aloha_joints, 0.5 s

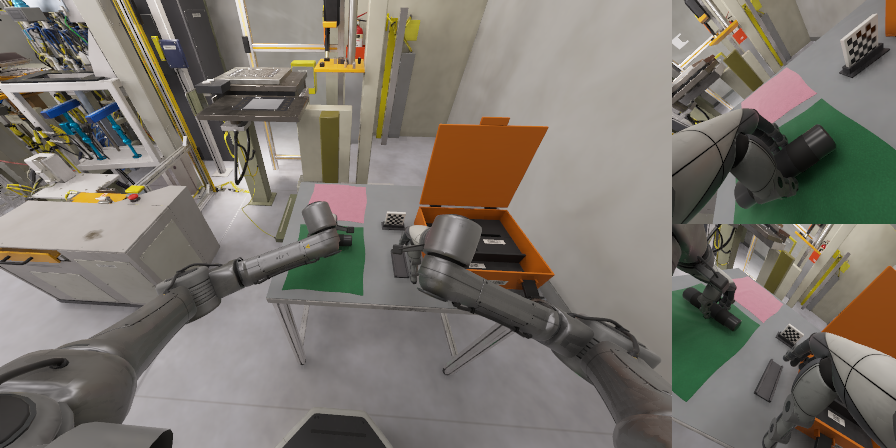R joints 32 42 -46 139 21 -105 71, 518 -168 953, 0 0 -100, 100 -3 0, 104, tips 9 -10 133, 25 112 135, 6 113 135, -11 113 131. L joints 43 25 -56 97 16 -80 65, 676 57 843, 0 0 -100, -100 3 0, 37, tips 14 -22 134, 25 -75 136, 6 -75 135, -11 -76 131. Torso joints 748. Base. Camera 137 4 1450, 71 4 -70, 6 -100 0
[0.748, 0.437, -0.969, 1.688, 0.285, -1.402, 1.130, 0.35, 0.014, -0.022, 0.134, 0.025, -0.075, 0.136, 0.006, -0.075, 0.135, -0.011, -0.076, 0.131, 0.560, 0.740, -0.807, 2.434, 0.369, -1.837, 1.233, 1.00, 0.009, -0.010, 0.133, 0.025, 0.112, 0.135, 0.006, 0.113, 0.135, -0.011, 0.113, 0.131, 0.748, 0.000, 0.000, 0.000]

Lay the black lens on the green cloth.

[0.747, 0.437, -0.970, 1.687, 0.284, -1.400, 1.130, 0.37, 0.014, -0.021, 0.134, 0.025, -0.076, 0.136, 0.006, -0.077, 0.135, -0.011, -0.077, 0.131, 0.561, 0.739, -0.807, 2.433, 0.370, -1.838, 1.233, 1.00, 0.009, -0.010, 0.133, 0.025, 0.112, 0.135, 0.007, 0.113, 0.135, -0.011, 0.113, 0.131, 0.748, 0.000, 0.000, 0.000]
